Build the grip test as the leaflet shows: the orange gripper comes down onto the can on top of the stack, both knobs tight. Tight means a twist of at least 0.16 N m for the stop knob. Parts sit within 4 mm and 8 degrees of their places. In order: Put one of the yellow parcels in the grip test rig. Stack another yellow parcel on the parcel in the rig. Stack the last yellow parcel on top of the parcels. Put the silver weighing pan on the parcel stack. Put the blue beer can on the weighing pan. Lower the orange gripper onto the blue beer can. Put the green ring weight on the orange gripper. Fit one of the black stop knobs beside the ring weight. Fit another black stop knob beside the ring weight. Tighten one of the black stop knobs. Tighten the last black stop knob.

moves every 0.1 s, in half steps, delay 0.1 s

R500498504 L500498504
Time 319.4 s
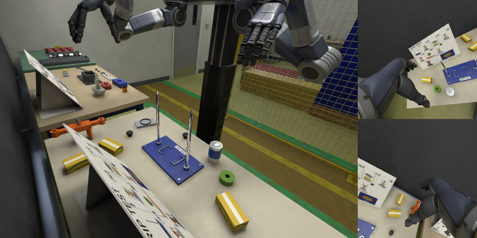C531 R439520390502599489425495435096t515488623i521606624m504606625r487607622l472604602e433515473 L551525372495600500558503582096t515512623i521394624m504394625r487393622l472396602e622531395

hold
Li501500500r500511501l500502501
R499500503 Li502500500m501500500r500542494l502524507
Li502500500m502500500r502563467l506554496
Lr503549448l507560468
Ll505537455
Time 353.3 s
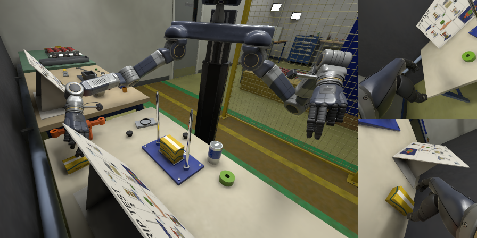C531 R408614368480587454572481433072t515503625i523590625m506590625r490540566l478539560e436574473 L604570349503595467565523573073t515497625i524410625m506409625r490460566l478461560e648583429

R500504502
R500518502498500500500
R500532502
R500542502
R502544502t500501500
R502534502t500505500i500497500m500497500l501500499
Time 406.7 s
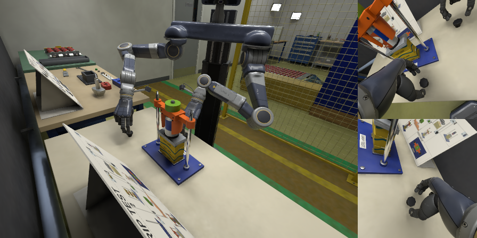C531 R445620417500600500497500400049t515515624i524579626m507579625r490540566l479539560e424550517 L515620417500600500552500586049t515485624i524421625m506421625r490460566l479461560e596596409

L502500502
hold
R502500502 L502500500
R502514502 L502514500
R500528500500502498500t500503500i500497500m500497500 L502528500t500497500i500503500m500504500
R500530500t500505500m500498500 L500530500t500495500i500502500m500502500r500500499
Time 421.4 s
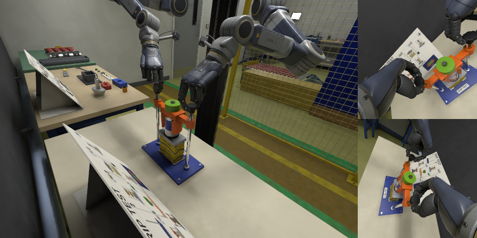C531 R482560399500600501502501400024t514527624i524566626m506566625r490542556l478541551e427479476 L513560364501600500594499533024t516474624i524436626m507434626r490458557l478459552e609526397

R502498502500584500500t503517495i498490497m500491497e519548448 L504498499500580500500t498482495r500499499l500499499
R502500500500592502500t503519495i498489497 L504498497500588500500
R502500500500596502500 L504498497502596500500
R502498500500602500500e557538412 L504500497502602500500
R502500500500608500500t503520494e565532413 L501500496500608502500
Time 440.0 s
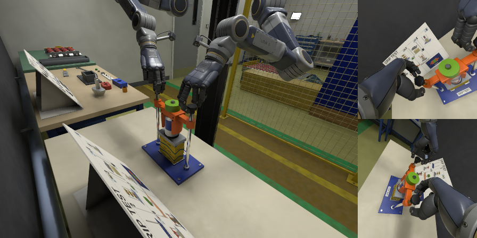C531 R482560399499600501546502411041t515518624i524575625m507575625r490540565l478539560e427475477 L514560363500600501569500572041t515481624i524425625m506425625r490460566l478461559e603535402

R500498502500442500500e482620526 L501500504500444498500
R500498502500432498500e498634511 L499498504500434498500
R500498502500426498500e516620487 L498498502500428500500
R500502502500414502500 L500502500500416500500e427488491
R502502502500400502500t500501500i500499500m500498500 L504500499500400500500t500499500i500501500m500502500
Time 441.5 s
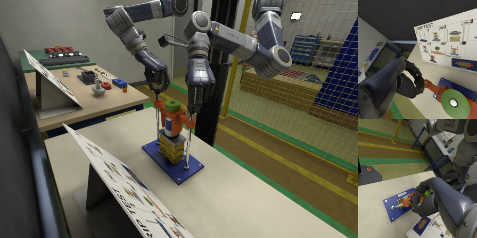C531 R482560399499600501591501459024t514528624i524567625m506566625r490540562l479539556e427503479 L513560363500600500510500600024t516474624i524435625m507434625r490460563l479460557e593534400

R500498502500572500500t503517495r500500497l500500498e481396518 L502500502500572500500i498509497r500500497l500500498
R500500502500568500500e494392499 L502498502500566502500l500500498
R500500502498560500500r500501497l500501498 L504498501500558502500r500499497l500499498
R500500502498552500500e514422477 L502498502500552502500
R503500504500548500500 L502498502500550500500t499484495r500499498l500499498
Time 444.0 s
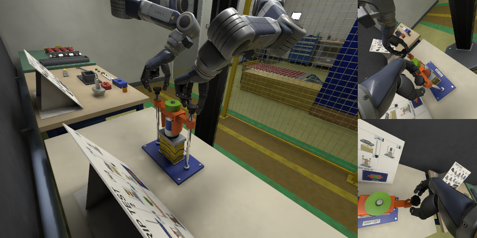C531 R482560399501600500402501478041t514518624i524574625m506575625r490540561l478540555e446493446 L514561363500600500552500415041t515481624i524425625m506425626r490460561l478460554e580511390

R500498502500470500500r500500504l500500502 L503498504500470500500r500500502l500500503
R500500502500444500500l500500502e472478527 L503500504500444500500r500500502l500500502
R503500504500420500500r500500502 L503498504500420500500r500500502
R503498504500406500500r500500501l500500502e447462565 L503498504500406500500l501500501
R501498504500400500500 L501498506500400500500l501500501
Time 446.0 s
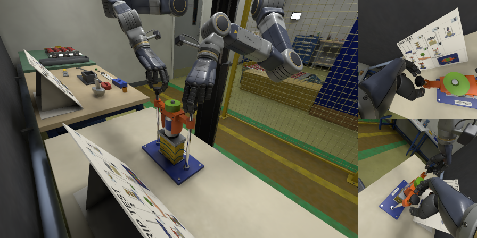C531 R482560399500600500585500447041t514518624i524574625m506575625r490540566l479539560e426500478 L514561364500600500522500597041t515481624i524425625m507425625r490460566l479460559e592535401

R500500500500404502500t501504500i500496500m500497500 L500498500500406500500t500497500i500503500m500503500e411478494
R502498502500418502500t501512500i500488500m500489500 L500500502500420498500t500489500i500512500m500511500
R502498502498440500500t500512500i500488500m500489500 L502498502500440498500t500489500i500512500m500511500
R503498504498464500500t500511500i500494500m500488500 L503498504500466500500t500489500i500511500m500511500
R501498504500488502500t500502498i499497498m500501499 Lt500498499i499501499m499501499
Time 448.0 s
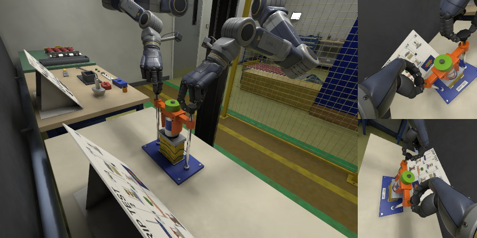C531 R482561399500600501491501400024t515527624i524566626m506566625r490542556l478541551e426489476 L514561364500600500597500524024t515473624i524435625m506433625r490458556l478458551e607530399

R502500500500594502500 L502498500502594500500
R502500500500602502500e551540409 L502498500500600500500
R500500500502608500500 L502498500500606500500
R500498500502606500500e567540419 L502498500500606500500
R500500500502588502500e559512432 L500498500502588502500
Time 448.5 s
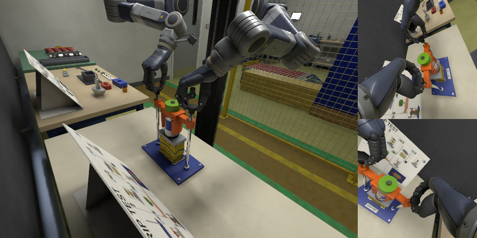C531 R482561399502600500419501441024t514527624i524565626m506566625r490543556l478542551e439500454 L514561363501600500581499442024t515473624i524435625m506433625r489457556l478458551e590517391

R502500502502566502500t503513497i499494498m500496499e545482447 L500498500502564500500t500488497i499507498m500506498
R502498502502536502500t501504500i500499500m500499500e525474469 L500498502500534500500t500496499i500502499m500502499
R500498502502506500500t500499500i500501500m500501500e508472488 L500498502500506498500t500501500i500499500m500499500
R500498502502474500500t501498500i500502500m500502500e489462506 L500498502500474498500t499502500i500498500m500498500
R502500502500444500500t501497500i500504500m500503500 L502498502500444500500t499503500i500497500m500497500
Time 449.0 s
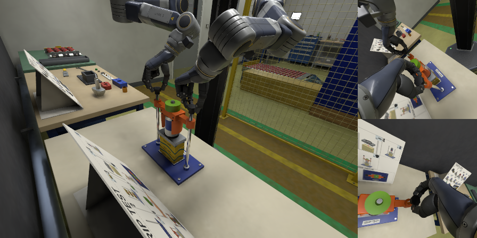C531 R482560399501600500404501473027t513525624i524567626m506567625r490543556l478542551e444493448 L514561363500600500556500417027t516474624i525433625m507432625r489457556l478458551e583513390

R503500504500416500500t501496500i500505500m500504500 L503498504500416500500t499504500i499495500m500496500
R501498504500398500500t501494500i500507500m500506500r500499502l500499501 L503498504500398500500t500506500i499493500m500494500r500501502l500501501e594554526
R499498504500394500500t501496500r500498506l501498505 L501498506500394500500i499494500m500496500r500502506l501502505
R501498506500398500500r500498504l500498504e449468587 L499498506500398500500t500503500i500498500r500502504l501501504e552556539
R501500504500404498500r500499506l501499506 L499498504500404502500r500502506l501501506
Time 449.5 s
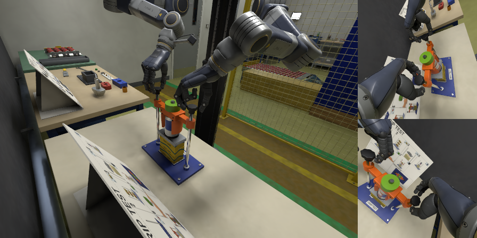C531 R483561399500600501457501410040t515519624i524574626m506574625r490541559l478540554e430485467 L514561363501600500599499488041t515481624i524425625m507425625r490458559l478460554e605528397

R498500502500412498500r500499505e480454557 L498498502500412502500r500501505
R498500502500418498500r500499505l501500504 L498498502500418500500r500501505l500501504
R500498502500434498500r500500502l500500502 L500500502500434500500r500500502
R500496498498450498500r500500501 L502500502500450500500
R500496498500456500500 L502500502500456500500l501500500
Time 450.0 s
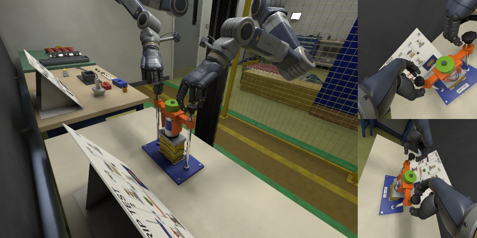C531 R482561400499600501530501405041t515518624i524575626m506574625r490540566l479539559e428471475 L514561363499600500581500559041t515481624i524425625m507425625r490460566l478461559e606535402

R500498500500458500500e492522510 L500498502500456498500
R502498500498458498500e476578525 L500500502500456498500
R500500502500450498500e476616527 L499500504500450500500
R501498504500436500500e491634516 L499500504500440500500
R501498504498430500500e509630496 L500500502500432500500
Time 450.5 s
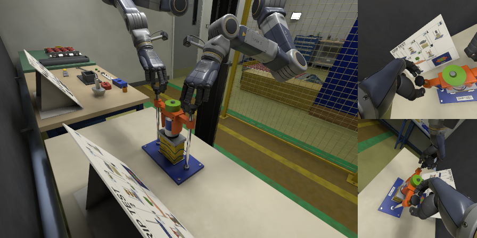C531 R482561399500600501568501427041t515518624i524575626m506574625r490540566l478539559e425492480 L513561364499600500546500589041t515481624i524425625m507425625r490460566l479461559e598536403

R500500500498422500500e524608473 L502498500500424500500
R500500500500406502500 L502498500500408498500e418474484
R502500502500400502500t500507500i500492500m500494500 L502500500502402498500t500494500i500507500m500507500
R502498502500416502500t500512500i500487500m500488500 L502496500500416500500t500488500i500512500m500512500
R502500502500442502500t500512500i500486500m500488500 L501498504500442500500t500489500i500512500m500512500
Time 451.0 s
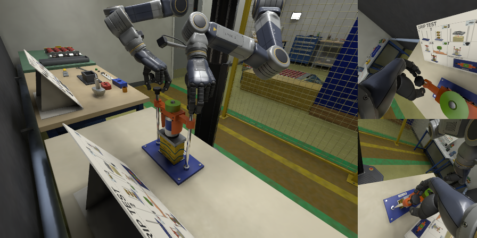C531 R482561399500600500600500506029t515524625i524569626m506569625r490540566l478539559e433506467 L513561363499600500462500592029t515476624i524432626m507432625r490460566l479461559e578532401

R502498502500470502500t500505500i500497499m500496500 L501498504500472498500t500496500i500506500m500505500
R500498502500500502500t500505498i499496498m500499498r500500499l500500499 L503500504500500498500t501497499i499502499m499503498
R498500502500534502500t501513496i498494497m500497497r500500497l500500497 L501500504500532500500t502490497i499504498m499506497r500500498l500499499e531502492
R498500502500564502500t501517494i498490497m499493496l501500497 L501500504500564500500t502482495i498508497m499509496r500500497l501500497
R500498502498590502500t502516495r500500497e467504573 L503498504500590500500t501481494i498510497l501500497
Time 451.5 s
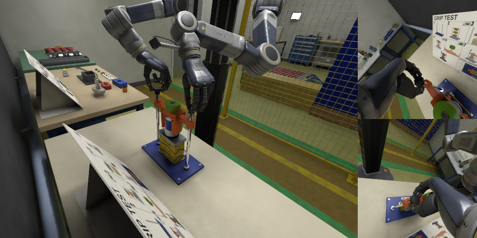C531 R482561399499600500600501501025t515528624i524567626m507568625r490540564l478539557e431507469 L513561363500600500466500594025t516474624i524434625m506434625r490460565l479461559e581533401

R502498502498600500500t502516495i498487497m500490497r500500497l501501498e465488577 L503498504500600500500m500510496r500500497l501500497
R502498502498592498500l501501498e472466558 L502498502500590502500t500482495i499511497r500500497
R500498502500582500500r500500497l500500498 L502498502500580502500l500500498
R500498502500574500500t503517495l500500498 L502498502500574500500r500499497l500500498e555496502
R500498502498568500500i498489497r500501497l500500498e492442503 L502498502500568500500
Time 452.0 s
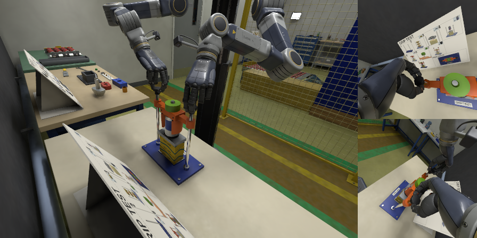C531 R482561399499600501563501422024t514527624i524566626m507566625r490540559l479540554e425498483 L513561363500600500553500585024t516473624i524435625m506434625r490460560l479461554e601535401

R500498502498564500500 L502498502500564502500r500499497l500499498
R501498504500562500500t502518495m499492497l500501498 L502498502500562502500
R503500504500566500500t502515496i499490497m499493498r499501498 L502498502500566500500
R502500502500574500500t502516496 L502498502502574500500r500499499l500499499
R500498502500582500500t502518495i498489497m500492497r500501499l500501499e520538454 L502498502502580500500
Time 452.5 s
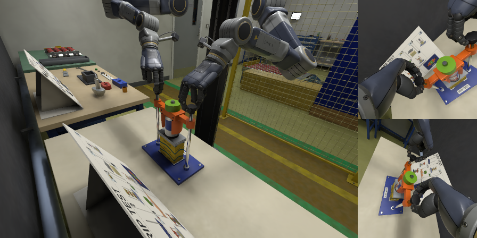C531 R482561399500600501505501400024t515527624i525566626m506566625r490541556l478541551e425497481 L513561363500600500593500536024t515473624i524435625m506434625r490459557l478460552e607531400

R500498500500590502500r500502499 L502498502500588500500
R502498500500596502500 L504498501500596500500t500483495r500499499l500499499
R500498500500602500500t502516496i498490498m500493498e555538411 L504498499502602500500
R500498500500608500500t503519495i499490497m500492497 L502500500502608500500
R500498500502604502500e568524416 L502498500502602500500
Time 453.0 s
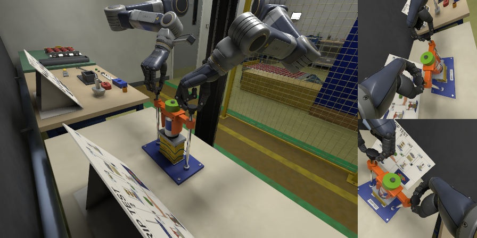C531 R482561399501600500430501429024t514526624i524565626m507565625r490543556l478542551e438509460 L514561363501600500590499456024t515473624i524435625m506434625r490458556l478458551e594520392

R502500502502584502500m499493497e553488431 L502498502500584502500
R502498502500558502500t502512497i499495498m499496498e533464449 L502498502500558500500t500489497i499506498m500506498
R502498502500530500500t501502500i499499500m500499500e515470473 L502498502500530498500t500498500i500501500m500501500
Rt500499500i500501500m501501500 Lt500501500i500499500m500499500
Rt501497500i500502500m501502500 L502498502500502500500t500503500i500498500m500498500
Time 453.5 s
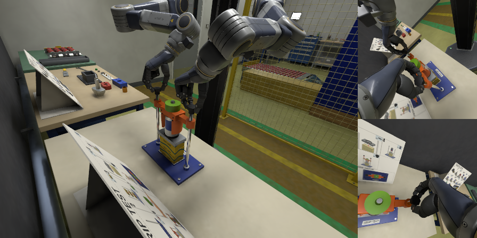C531 R482561399501600500402500478026t514525625i524566626m506566625r490543556l478542551e445504449 L514561363500600500552500415026t516474624i525433626m506433626r490457556l478458551e580511390

Rt501497500i500504500m500503500 Lt500503500i500497500m500497500
Rt501494500i499508500m500506500r500499501l500499501 Lt500506500i500493500m500494500r500501502l500501501
Ri499508500m500506500r500499502 Li499493500m500494500r500503503
Rt500497500i500505500m500505500r500498506l501498505 L501498504r500502506l501502505
Ri500501500r500499504l501499504 Li499499500l501501503
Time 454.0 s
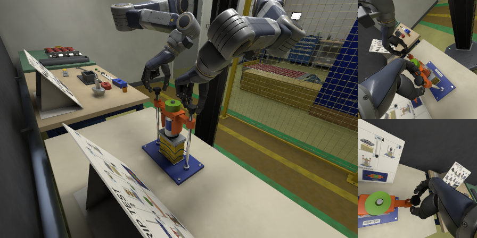C531 R483561399501600500402501478040t515519625i524575626m507573625r490542557l478541552e445504449 L514561363500600500552500414040t516480624i524426626m506426626r490460558l478459552e580511390

R500498502500492500500r500499506l501499506e496480499 L501498504500490500500r500500503l501501506
R500498502500470500500r500499505e481456508 L501498504500468500500r500500502
R500498502500442500500l500499503e468452524 L503498504500444500500r500500502l500501504
R501500504500416500500r500500502 L503498504500418500500r500500502
R501498504500400500500l500500501 L503498504500402500500r500500502e590550524
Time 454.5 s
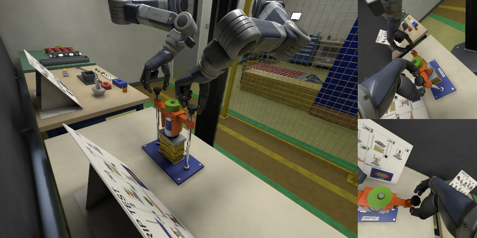C531 R483561399501600501414501448041t514518625i524575626m507575625r490540565l479539559e438495455 L514561363501600500576499435041t516481624i523425626m506425626r490460564l478461559e593519391

R501498504500396500500 L501498504500398500500r500500502
R501498504500398498500 L499498504500400500500
R498498502498402498500e458468581 L499498504500402502500
R498498502498406498500 L499498504500406502500
R500498502500420498500 L500500502500422502500
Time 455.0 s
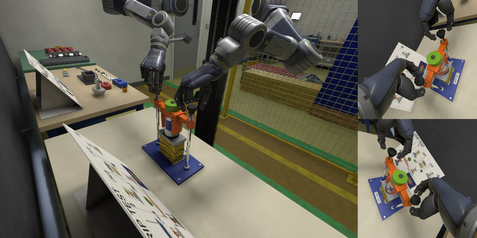C531 R482561400499600502502502400041t514518625i524575626m507575625r490540566l478539559e426485476 L514561364500600500595500532041t516481624i523425626m506425626r490460566l478461560e608529399

R500498500500438498500e497450517 L502500500500438500500
R500498498498448498500 L502498500500448500500e488508500
R500498498498452498500 L500500502500452500500
R500498500500452500500e494524509 L501500504500450498500
R500498502500446500500e487578519 L501498504500446498500
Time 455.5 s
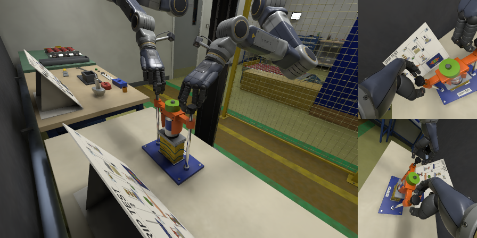C531 R482561399499600501547501412041t514518625i524575626m507575625r490540566l478539559e426479479 L514561363499600500569500572041t516481624i523425626m506425626r490460566l478461560e605533400

R500498502500440498500e493614516 L500498502500444500500
R500498502498440498500e505618505 L498500502500442500500
R500500502498432500500e516592485 L500502502500434500500
R502500502500416502500 L502500502500418500500
R504500501500410502500t501507500i500492500m500493500 L502498502500412500500t499494500i500508500m500507500e416486495
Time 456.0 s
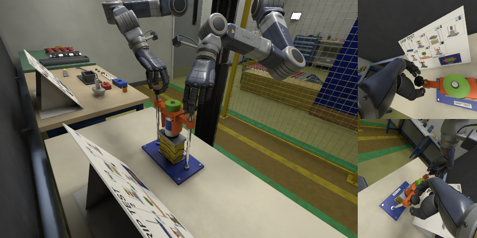C531 R482561399500600500589500455041t514518625i524575626m507575625r490540566l478539559e428504477 L513561363499600500517500599041t516481624i523425626m506425626r490460566l478461560e591533400

R502498502500422500500t501513500i500487500m500488500 L500498502500424500500t499488500i500513500m500513500
R502498502500444500500t500512500i500486500m500488500 L500498500500446498500i500513499m500513499
R502498502500472502500t500503499i500497499m500498499 L503500504500472498500t500493500i500507499m500506499
R500500502500500502500t501511496i498494497m499497497r500500499l500500499 L503500504500500500500t502490497i499505498m500505497r500500499l501500499
R498500502500530502500t502524491i497488495m499491495r500500497l501500497e488498523 L503500504502530500500t504478492i498510496m499510495r500500497l501499498
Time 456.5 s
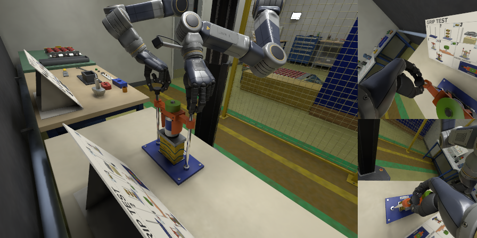C531 R482561399500600500600500505026t515526625i525567626m507567626r490540566l478539559e432505467 L513561363500600499467500594026t514475625i524435626m506434626r490460566l478461560e580531400

R501498504500556502500t503532487i497483494m499486494 L503500504500556500500t505467486i497517493m499516492l501500497
R500498502498580500500t504530488i498482494r500500497l501501497e473492562 L503500504500580500500r500500497l501500497e575506497
R502498502498592500500t504530488i498481494m500484494r500500497 L502498502500590500500i497519494r500500497
R502498502500584500500l500500498e477454543 L502498502500582500500t502469488m500516494r500500497l500500498
R500498502500574500500r500500497l500500498 L502498502500574502500t501469488r500500497l500500498
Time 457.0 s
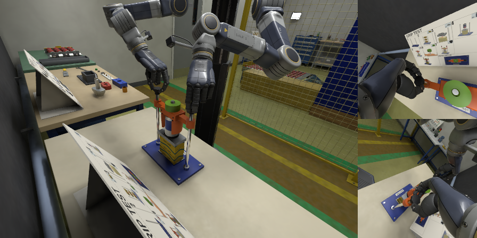C531 R482561399499600500582501443022t514528624i525566625m507566625r490540561l479540555e425499481 L514561363500600500529500596023t517472624i524434626m505435625r490460561l479461556e598533400

R500498502500570500500 L502498502500568502500e549492501
R500498502498564500500t506530488r500501497l500501498e497436494 L502498502500562500500m500516493r500499497l500499498
R502500502500560500500t506529489i496483494m498485494l500501498 L502498502500560500500
R502500502500560500500t506526490i497484495m498487495r500501498l500501498 L502498502500560502500
R502500502500566500500t505523492i497487496m499490496 L502500502500564502500t500469488r499499499l500499499
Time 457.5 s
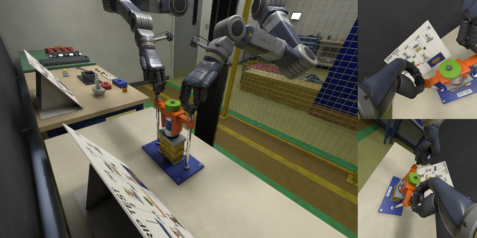C531 R482561399500600501534501406023t514528624i524566625m506566625r490541557l479541552e425487481 L514561363500600500579500561023t517472624i523435626m506435625r491459558l479460553e608531400

R502500502500574500500t505526490i497484495m500488495r499501499l500501499 L502500502500572500500
R502498500500580500500t505530488i497482494m500486494e516544456 L502500502502578500500
R502498500500584500500t505531488r500501499 L502500502502582500500t500469488r500499499l500499499
R502498500500584502500r500501499e536536428 L502500502500582500500
R502498500500580502500t506531487 L502498502500578500500
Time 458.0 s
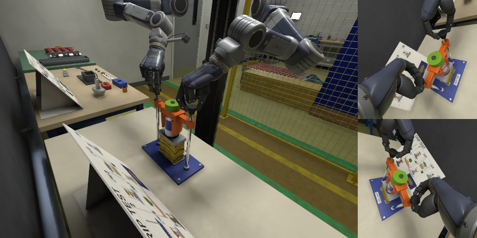C531 R483561399501600501463501407022t513528624i524565625m506566625r490542556l478542551e430499469 L514561363500600500600500494023t516473624i523435626m506435625r490458556l478459551e604524395

R500498500500574502500e545526433 L502498502500572500500
R498498500500570502500t511532487 L502500502500568500500
R498498502500566502500e543522447 L503498504500564500500t495469488i498520493m500514494r500499499
R499498504502558500500t515532487m499485494 L505498503500558500500
R499498504502548500500e530504466 L505498503500548498500t491469487
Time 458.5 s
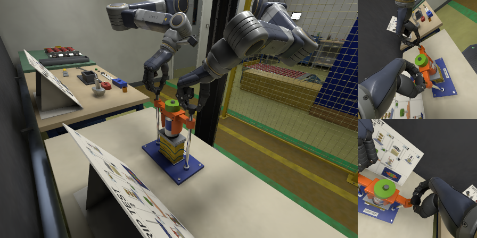C531 R483561399501600500414500448021t507528623i525563625m506566625r490543556l478542551e441506454 L513561363499600501576501435021t523472624i523434626m505437625r490458556l478458551e589516390

R499498504502528502500t518532487 L505498505500528498500
Rt521532487i496487495 Lt485470487i498522492
hold
R499498506500504500500t523532487i496486495 Lt483470487m501511495
Lt482470487
